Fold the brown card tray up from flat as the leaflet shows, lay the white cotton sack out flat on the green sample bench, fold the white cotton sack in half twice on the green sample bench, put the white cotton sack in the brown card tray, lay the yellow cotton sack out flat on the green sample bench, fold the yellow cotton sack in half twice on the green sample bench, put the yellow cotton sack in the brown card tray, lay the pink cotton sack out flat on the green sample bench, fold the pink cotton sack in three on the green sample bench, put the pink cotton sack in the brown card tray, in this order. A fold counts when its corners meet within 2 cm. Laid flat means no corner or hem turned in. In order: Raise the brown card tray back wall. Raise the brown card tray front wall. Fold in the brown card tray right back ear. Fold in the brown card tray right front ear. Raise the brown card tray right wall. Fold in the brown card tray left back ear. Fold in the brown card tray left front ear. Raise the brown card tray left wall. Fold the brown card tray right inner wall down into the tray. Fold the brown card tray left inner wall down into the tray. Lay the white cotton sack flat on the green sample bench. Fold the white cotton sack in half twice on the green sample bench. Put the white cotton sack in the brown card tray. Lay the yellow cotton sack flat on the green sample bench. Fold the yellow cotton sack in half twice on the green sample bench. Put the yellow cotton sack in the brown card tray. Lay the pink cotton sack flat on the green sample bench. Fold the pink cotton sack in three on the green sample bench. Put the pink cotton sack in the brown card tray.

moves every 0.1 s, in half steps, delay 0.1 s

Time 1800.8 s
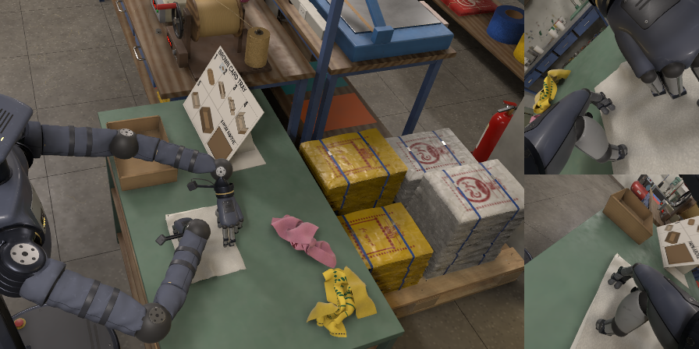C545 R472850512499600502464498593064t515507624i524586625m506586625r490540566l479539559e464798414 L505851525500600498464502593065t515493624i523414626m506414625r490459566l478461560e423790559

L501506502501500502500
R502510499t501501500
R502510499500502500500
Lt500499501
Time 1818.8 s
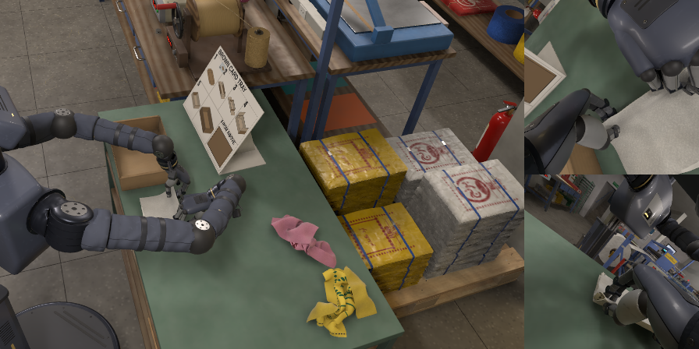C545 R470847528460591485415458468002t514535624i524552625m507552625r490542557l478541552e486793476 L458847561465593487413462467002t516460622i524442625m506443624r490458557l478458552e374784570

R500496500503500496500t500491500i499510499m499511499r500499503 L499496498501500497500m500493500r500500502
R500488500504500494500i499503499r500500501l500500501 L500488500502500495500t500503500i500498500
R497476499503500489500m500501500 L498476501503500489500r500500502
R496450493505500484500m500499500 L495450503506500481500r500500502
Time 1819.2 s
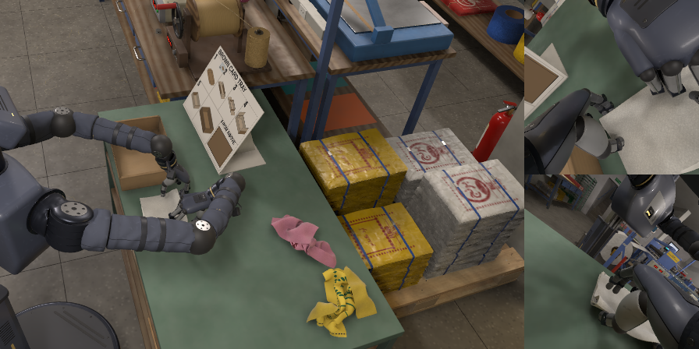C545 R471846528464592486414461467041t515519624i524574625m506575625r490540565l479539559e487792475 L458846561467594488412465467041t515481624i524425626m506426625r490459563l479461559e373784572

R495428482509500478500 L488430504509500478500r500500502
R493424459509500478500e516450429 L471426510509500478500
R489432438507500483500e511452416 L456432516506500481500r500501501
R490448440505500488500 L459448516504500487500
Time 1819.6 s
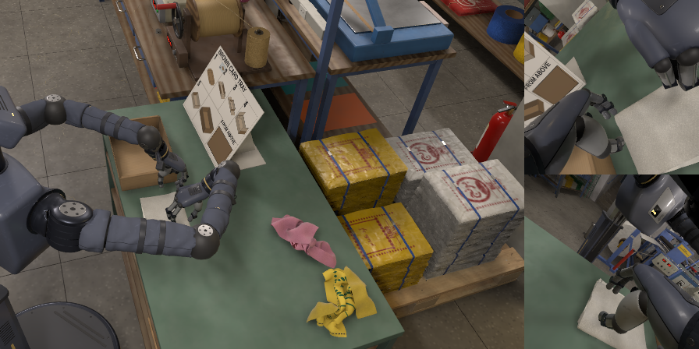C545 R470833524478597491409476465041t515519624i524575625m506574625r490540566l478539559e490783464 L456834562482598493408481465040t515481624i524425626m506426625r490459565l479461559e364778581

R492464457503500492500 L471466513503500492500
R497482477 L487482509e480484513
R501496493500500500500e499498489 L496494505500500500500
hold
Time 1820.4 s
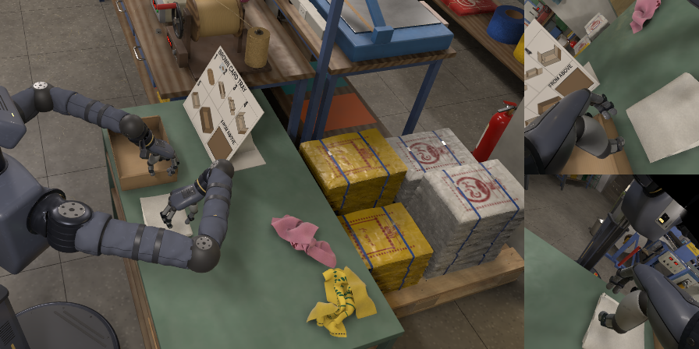C545 R469825514485599494408484465041t515519624i524575625m506574625r490540566l478539559e490778452 L449825566489599496407489465040t515481624i524425626m506426625r490460566l479461559e355774588

hold
hold
R498498501
hold
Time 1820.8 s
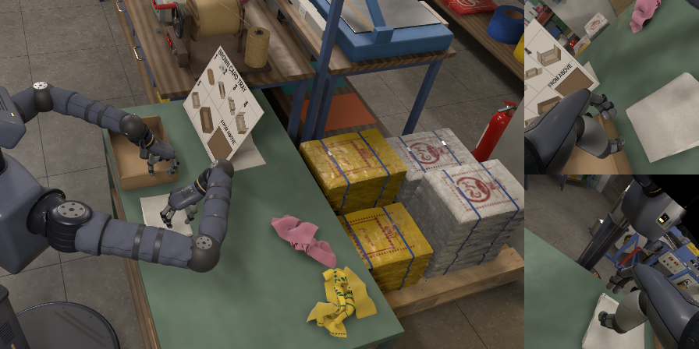C545 R469825514485599494408484465041t515519624i524575625m506574625r490540566l478539559e490778452 L449825566489599496407489465040t515481624i524425626m506426625r490460566l479461559e355774588

hold
R500500500 L499504494498508501500
L499508485496518502500
L500514478495528503500
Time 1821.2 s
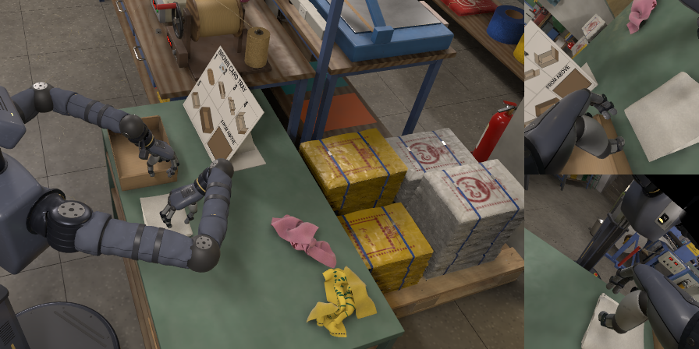C545 R469825514485599494408484465041t515519624i524575625m506574625r490540566l478539559e490778453 L449826564489599495406488469040t515481624i524425626m506426625r490460566l479461559e355774588

L499516471494536505500
L500518469494540505500e506510495
L499518467493540504500
L497518468491540505500
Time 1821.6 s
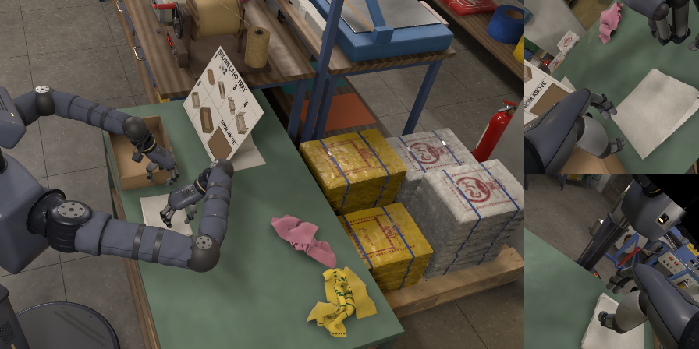C545 R469825514485599494408484465041t515519624i524575625m506574625r490540566l478539559e490778453 L449829558484599495401483496040t515481624i524425626m506426625r490460566l479461559e356777587

L497518468492540506500
L500518469494540505500
L500518469493538504500
L498514474493532504500
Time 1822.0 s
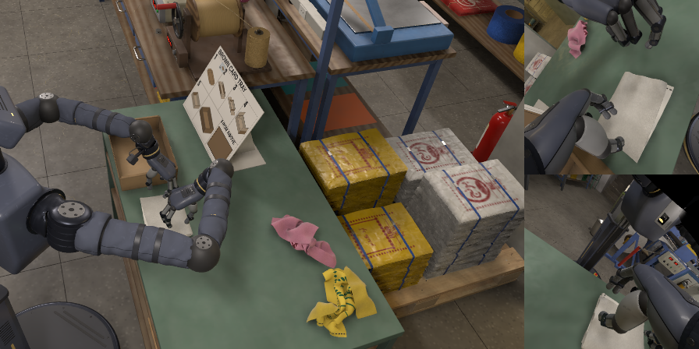C545 R469825514485599494408484465041t515519624i524575625m506574625r490540566l478539559e490778453 L448833551478597495406480527040t515481624i524425626m506426625r490460566l479461559e359782584

L498510483495522503500
L500504491498512501500
hold
hold
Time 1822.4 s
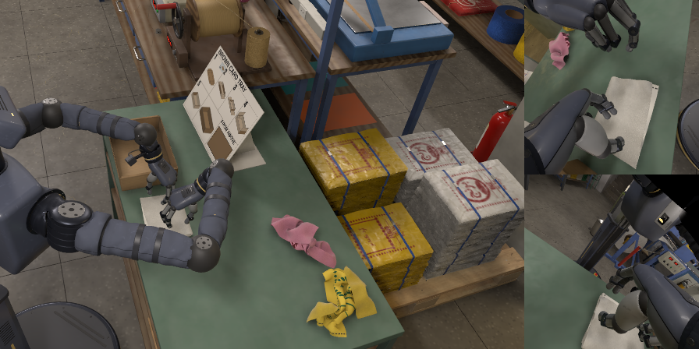C545 R469825514485599494408484465041t515519624i524575625m506574625r490540566l478539559e490778453 L448835548476597496411480540040t515481624i524425626m506426625r490460566l479461559e362785582

hold
R503494480501506497500 L498500492501492497500t500499500i500501500
R509490455501512493500 L498502483501486493500t501488498i499507499m500505499r500499499l500500499
R513484428502518490500 L497502472502480486500t500497500i500504500m500502501r500499500l500500501
R515480411503522489500 L498504465503474483500t501490498i500506499m500505499l501500500e480498514
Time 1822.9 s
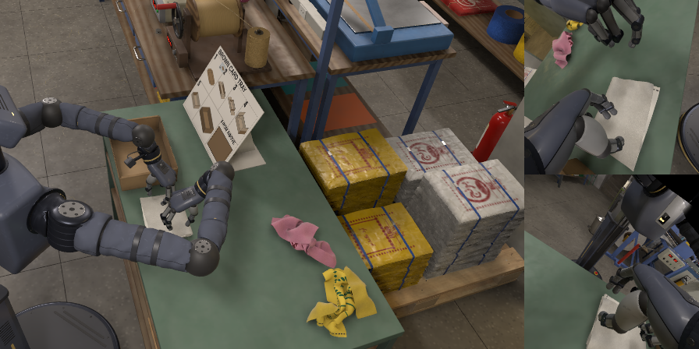C545 R470824510487599495406486469041t515519624i524575625m506574625r490540566l478539559e489777447 L448835546478598495408482536036t515478624i523427625m506427625r490460566l479461559e361785582

R515478407503524487500 L496504462503470483500t502477493i499512497m499511497r500500498l500499498
R515480414503524487500 L498504461503470483500t500503501i500499500m500501500r500501500l501500500
R512486440503516492500 L499508458503472483500l500500501
R506494468500508496500 L501514453504472482500
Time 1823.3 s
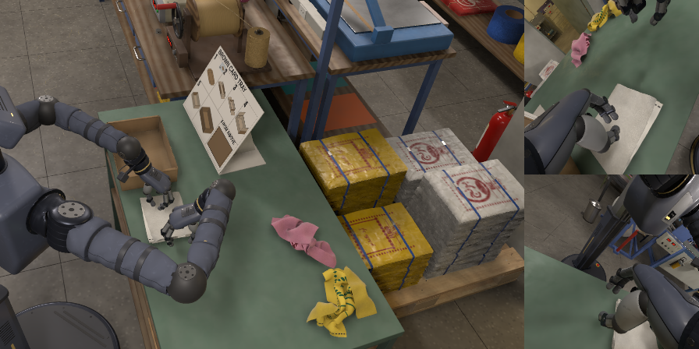C545 R473820491496600499401496486041t515519624i524575625m506574625r490540566l478539559e482770423 L448836538492600494401493515010t516461621i523437624m506435623r490460564l479461558e358785585

R503498489499504498500 L504516446507470483500m500498501
R501500497 L506518445508470485500e523556466
L507516443505470484500e524564459
L506516445505472484500e524560454
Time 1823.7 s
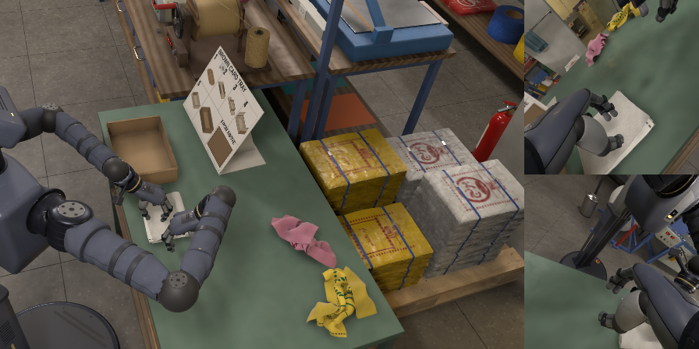C545 R474819487498600500401498490041t515519624i524575625m506574625r490540566l478539559e479769418 L449840527506600498400506494032t515476625i523430625m506430625r490460566l479461560e361792580

L504518460505480488500e517552458
L502522477504488494500e508544467
L500524491503494496500e499536480
L499524498e494530488
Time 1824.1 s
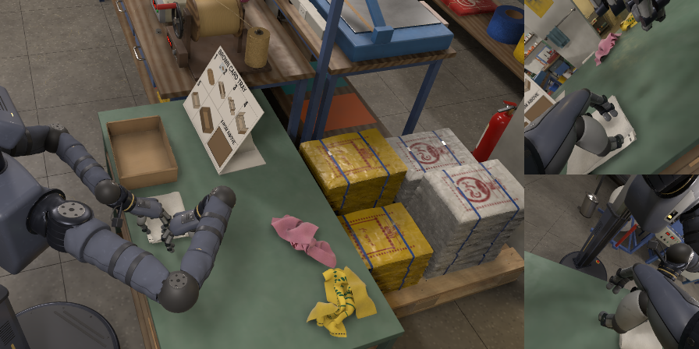C545 R474819486498600500401498490041t515519624i524575625m506574625r490540566l478539559e479768418 L450844519515599503404515478032t515477625i523430625m506430625r490460566l479461560e364804572

L500518500e492526488
L500512500e493522490
R500500500 L498508501e495514494
hold
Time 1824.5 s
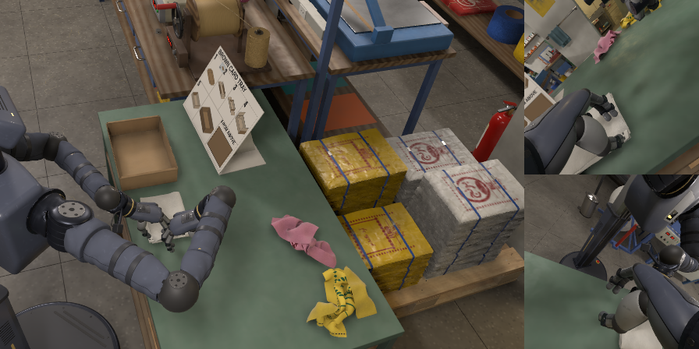C545 R474819486498600500401498490041t515519624i524575625m506574625r490540566l478539559e479769418 L450848518515599503404516478032t515477625i523430625m506430625r490460566l479461560e363810569

L500500500
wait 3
L500500500
L500502500
L500504500
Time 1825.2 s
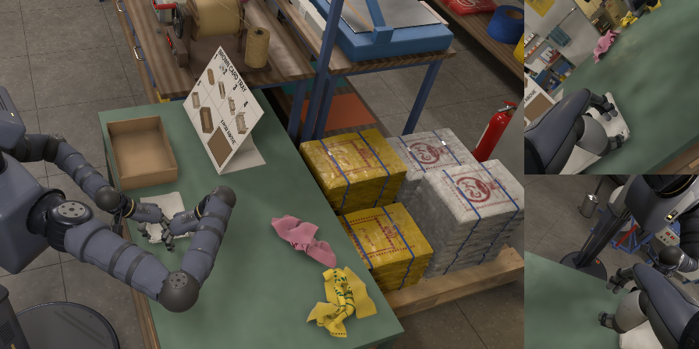C545 R474819486498600500401498490041t515519624i524575625m506574625r490540566l478539559e479769418 L450848518515599503404516478032t515477625i523430625m506430625r490460566l479461560e362810569

L500504500
hold
L498502501
hold
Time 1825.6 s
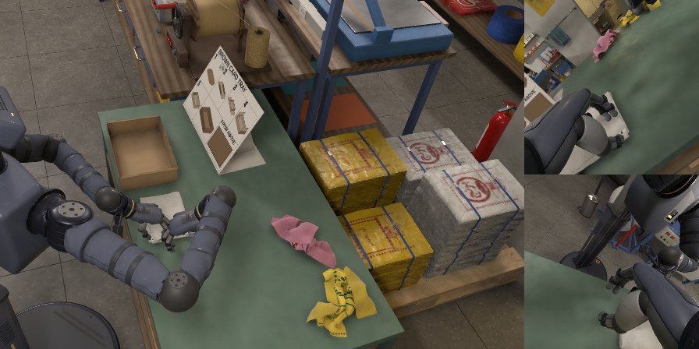C545 R474819486498600500401498490041t515519624i524575625m506574625r490540566l478539559e479769418 L451849518515599503404516478032t515477625i523430625m506430625r490460566l479461560e362811569

hold
hold
L499500498t500495500i500503500m500504500e498508496
L497500499i500504500m500505500e496516493
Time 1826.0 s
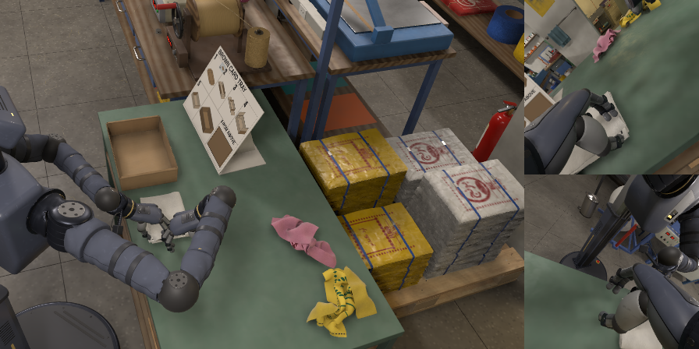C545 R474819486498600500401498490041t515519624i524575625m506574625r490540566l478539559e479769418 L450849518515599503404516478032t515477625i523430625m506430625r490460566l479461560e362811569

L495500498i500504500e494518492
Lt501484495i499507498m500507497r500499499l500500499e492516493
L496500500t503470489i498513496m499513494r500500497l500500497
L496500500t503473489i499512496m499512495l501500497
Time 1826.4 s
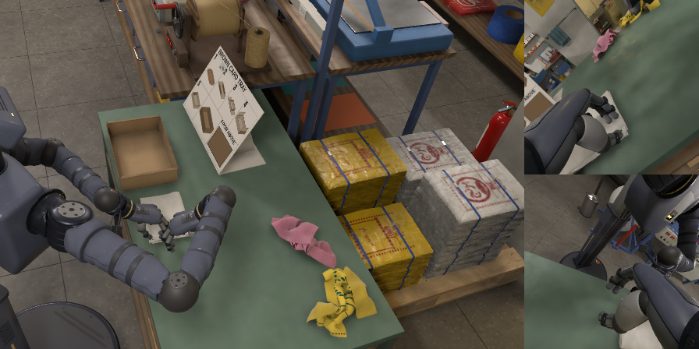C545 R474819486498600500401498490041t515519624i524575625m506574625r490540566l478539559e479769418 L450849518515599503404516478012t516464622i523437624m506438624r490460565l479461559e361814568

Lt501489496i500506499m500505499r500500497
Lt498521507i501493503m501490505r500500502l500500502
Lr500499503l500500502
hold
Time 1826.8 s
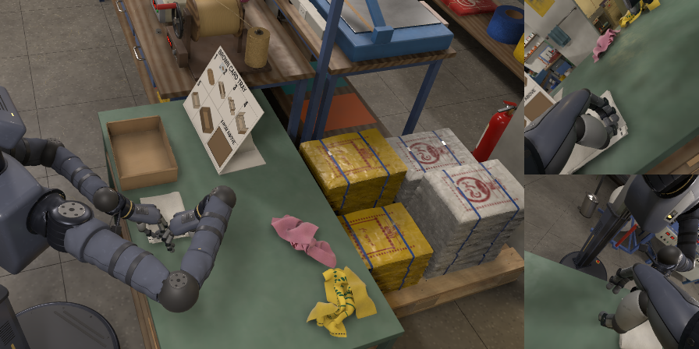C545 R474819486498600500401498490041t515519624i524575625m506574625r490540566l478539559e479769418 L449849518515599503404516478005t516459622i523439625m506440624r491460564l479461558e360815568

Ll500500501
hold
Lt500501500
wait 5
L500500500499500503500
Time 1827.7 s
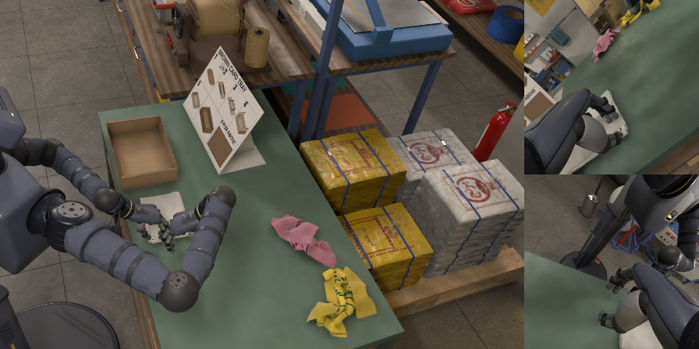C545 R474819486498600500401498490041t515519624i524575625m506574625r490540566l478539559e479769418 L449849518515599503404516478021t515471624i523435626m506435626r491459566l479461559e360815568

L500498500499500507500
L503498501499500512500
L503498501497500513500
L503498501497500515500
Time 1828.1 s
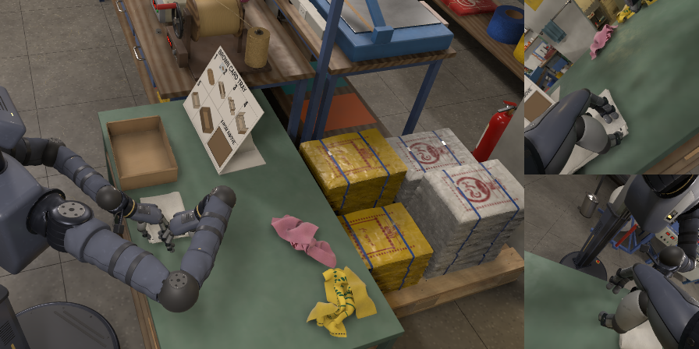C545 R474819486498600500401498490041t515519624i524575625m506574625r490540566l478539559e479769418 L449849518509600503403509478021t515471624i523435626m506435626r491459566l479461559e362814567

L503496501497500515500
L503496501497500515500
L502498499497500515500
L503498501497500515500e517480498
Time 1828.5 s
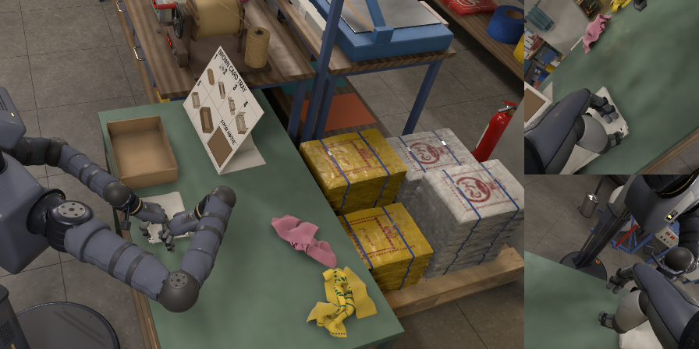C545 R474819486498600500401498490041t515519624i524575625m506574625r490540566l478539559e479769418 L449849518497600500403497477021t515471624i523435626m506435626r491459566l479461559e365811565

L503496501496500513500e519472502
L501498502497500513500
L500498500497500508500e512480501
L500498500497500504500
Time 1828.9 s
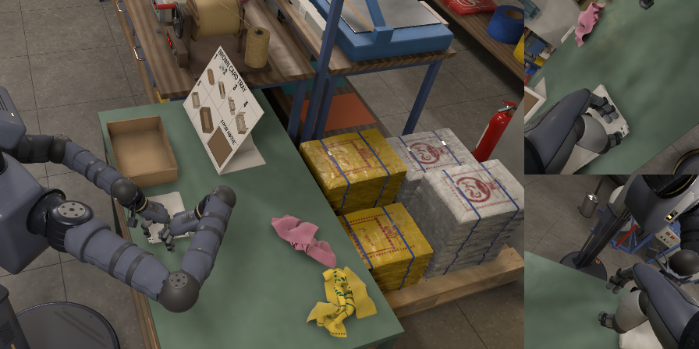C545 R474819486498600500401498490041t515519624i524575625m506574625r490540566l478539559e479769418 L450848518488599498403487478021t515471624i523435626m506435626r491459566l479461559e369807565

hold
L500500500
hold
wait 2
R499500503 L498480501500502500500t500504500i500496500m500496500
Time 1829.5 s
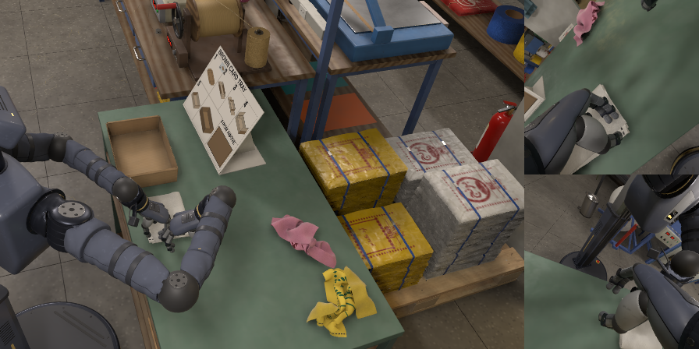C545 R474819486498600500401498490041t515519624i524575625m506574625r490540566l478539559e479769418 L450848518487599497403486478021t515471624i523435626m506435626r491459566l479461559e369805565

R499502507500498500500 L499460507501506502500t500509500i500491500m500491500e506464517
R496504522499494503500 L499458525497514504500e499448534
R491508540498490505500 L498468544495524503500e485446546
R491512552497486508500 L498478557493532504500e475450548
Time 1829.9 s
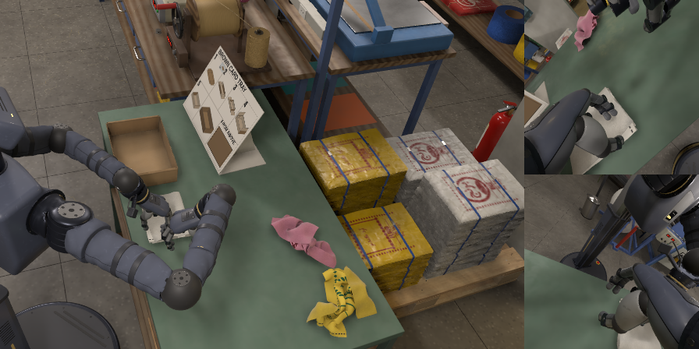C545 R474820490497600499401497487041t515519624i524575625m506574625r490540566l478539559e481770421 L449841521485599497402485486038t515479624i523427626m506427626r491459566l479461559e370799569

R489512557497484508500 L496486563491536505500t500501500e474454545
R489512557497484508500 L496488563491536505500e474460538
R489512557499484507500 L498486562491536505500
R489514557499486507500 L498488562492538506500e486484516
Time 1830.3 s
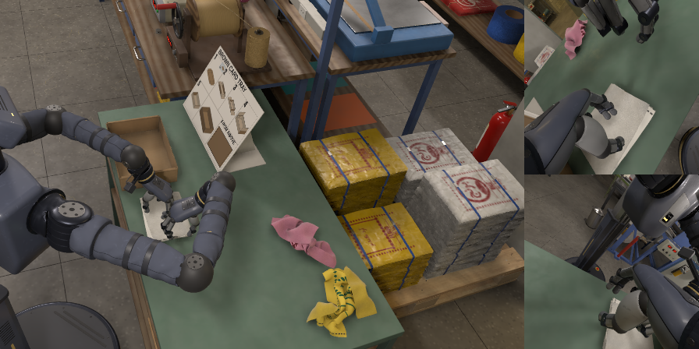C545 R471822502490599496404490475041t515519624i524575625m506574625r490540566l478539559e487774435 L449838535481598496403481513039t515480624i523426626m506426626r491459566l479461559e365789578

R488514556499486507500 L495490561492536506500e493478513
R491510545499488507500 L498490548493530504500e495484507
R494506532500492504500 L498494535495522503500e501492502
R497502515 L497496517498512501500
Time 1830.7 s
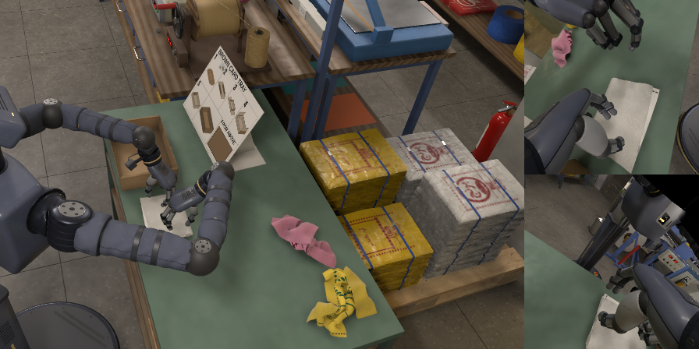C545 R469825513485599494407484466041t515519624i524575625m506574625r490540566l478539559e490778449 L448835546476597495409479537039t515480624i523426626m506426626r491459566l479461559e362785581

R497500504500498500500
hold
hold
R503496480501506497500 L500504491501492497500t500496500i500505500m500505500
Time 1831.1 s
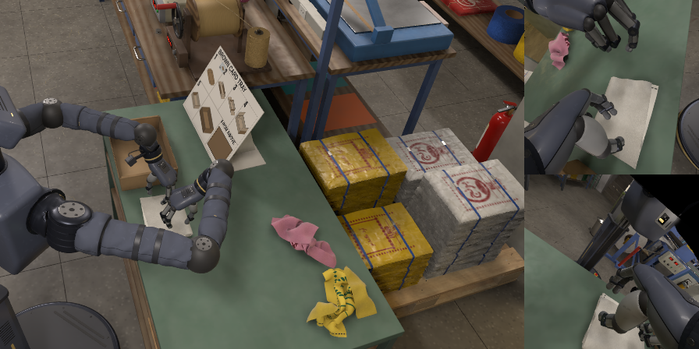C545 R469825514485599494408484465041t515519624i524575625m506574625r490540566l478539559e490779452 L448835548476597496411479540039t515480624i523426626m506426626r491459566l479461559e362784581

R509490455502512495500 L499506480501484493500t500495500i500506500m500506500
R513484428502518490500 L496506466503478487500t500495500i500506500m500506500
R515480411503522487500 L495506455503472485500t500496500i500504500m500504500
R516478409504524487500 L496508453503468485500t500496499i500503499m500503499
